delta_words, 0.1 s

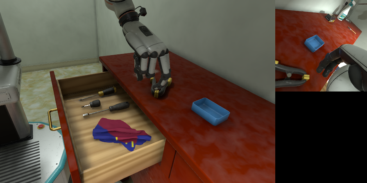R 55 274 528, 1 100 -1, 75 -2 -66, 58, tips 21 27 176, 34 106 178, 9 106 178, -14 57 93, -30 55 84. Camera 1111, 3 52 85, 100 -5 0

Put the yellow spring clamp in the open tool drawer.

R right 16 down 4 away 23 ccw 9 open 28t500484500i500515500m500515500r500500500l500500500
